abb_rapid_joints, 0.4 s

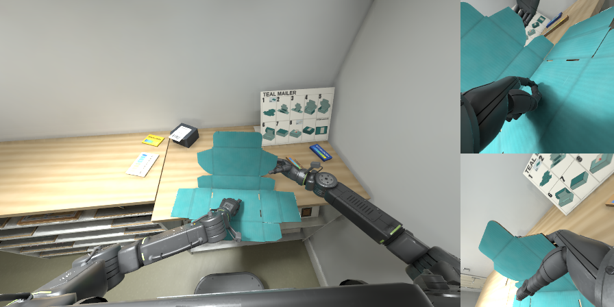R joints 8 53 -30 99 133 -23 19, 500 -180 1019, 10 100 0, 94 -9 -34, 81, tips 13 -11 103, 17 90 104, 4 90 105, -11 90 102, -23 87 86. L joints 22 25 -74 110 -9 -62 56, 382 -31 860, 14 -7 -99, -88 45 -15, 0, tips 28 -66 80, 24 -93 102, 5 -34 54, -8 -31 49, -18 -32 45. Torso joints 842. Base. Head -3 48. Camera 130 -6 1511, 67 -3 -74, -5 -100 0
T_ROB_R: MoveAbsJ [7.9,52.9,-29.8,99.3,132.9,-23.3,18.5], vmax, fine, tool0;
T_ROB_R: g_MoveTo 80.6;
T_ROB_R: Set_thumb [12.6,-10.6,103.2];
T_ROB_R: Set_index [17.3,90.0,103.8];
T_ROB_R: Set_middle [3.6,89.6,104.9];
T_ROB_R: Set_ring [-10.6,90.1,102.4];
T_ROB_R: Set_little [-23.3,87.2,86.1];
T_ROB_L: MoveAbsJ [21.9,25.2,-73.9,110.2,-8.7,-62.1,56.0], vmax, fine, tool0;
T_ROB_L: g_MoveTo 0.0;
T_ROB_L: Set_thumb [27.9,-65.8,79.7];
T_ROB_L: Set_index [24.1,-92.7,101.7];
T_ROB_L: Set_middle [4.8,-34.0,53.6];
T_ROB_L: Set_ring [-8.4,-31.4,49.4];
T_ROB_L: Set_little [-18.1,-32.0,45.4];
Set_torso [842.2];
Set_base [0.0,0.0,0.0];
Set_head [-3.0,48.0];

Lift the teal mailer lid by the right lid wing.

T_ROB_R: MoveAbsJ [4.2,51.6,-26.1,100.7,133.6,-24.2,14.1], vmax, fine, tool0;
T_ROB_R: Set_thumb [12.8,-10.3,103.5];
T_ROB_R: Set_index [17.2,89.9,104.3];
T_ROB_R: Set_middle [3.6,89.5,105.1];
T_ROB_R: Set_ring [-10.4,89.9,102.6];
T_ROB_R: Set_little [-23.4,87.2,86.0];
T_ROB_L: MoveAbsJ [22.2,24.9,-73.9,109.5,-7.8,-62.7,55.6], vmax, fine, tool0;
T_ROB_L: Set_thumb [27.8,-65.4,79.3];
T_ROB_L: Set_index [22.1,-85.0,104.3];
T_ROB_L: Set_ring [-8.5,-31.4,49.6];
T_ROB_L: Set_little [-18.0,-32.0,45.2];
Set_base [0.1,-0.2,0.0];
Set_head [-3.1,48.0];
